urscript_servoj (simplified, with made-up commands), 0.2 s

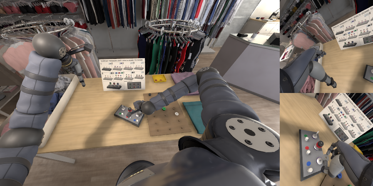R joints 76 52 -117 124 17 -67 102, 447 -193 83, 2 0 -100, 100 -5 2, 11, tips 18 29 106, 18 65 108, 6 44 65, -10 41 58, -22 40 53. L joints 67 7 -38 92 25 -111 42, 608 47 378, 0 0 -100, -100 0 0, 96, tips 15 12 123, 21 -106 124, 4 -106 125, -13 -107 122, -28 -104 102. Torso joints 797. Base. Camera 120 -38 687, 59 -32 -74, -47 -88 0
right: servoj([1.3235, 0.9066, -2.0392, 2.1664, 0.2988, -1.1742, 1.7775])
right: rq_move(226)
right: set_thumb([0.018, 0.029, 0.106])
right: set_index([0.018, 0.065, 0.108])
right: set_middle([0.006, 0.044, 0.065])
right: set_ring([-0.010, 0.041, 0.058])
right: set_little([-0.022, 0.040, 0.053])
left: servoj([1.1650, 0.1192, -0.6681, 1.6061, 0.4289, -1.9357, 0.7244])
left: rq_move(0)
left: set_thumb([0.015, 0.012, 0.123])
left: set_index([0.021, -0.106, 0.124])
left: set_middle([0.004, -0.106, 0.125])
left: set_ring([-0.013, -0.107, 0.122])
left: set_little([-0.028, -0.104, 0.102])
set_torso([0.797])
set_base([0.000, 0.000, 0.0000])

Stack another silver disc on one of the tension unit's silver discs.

right: servoj([1.3061, 0.9029, -2.0403, 2.1533, 0.2813, -1.1670, 1.7846])
right: rq_move(255)
right: set_thumb([0.017, 0.032, 0.105])
right: set_index([0.018, 0.061, 0.106])
right: set_middle([0.006, 0.045, 0.065])
right: set_little([-0.021, 0.040, 0.053])
left: servoj([1.1652, 0.1188, -0.6683, 1.6043, 0.4288, -1.9346, 0.7240])
set_base([0.000, 0.000, -0.0001])
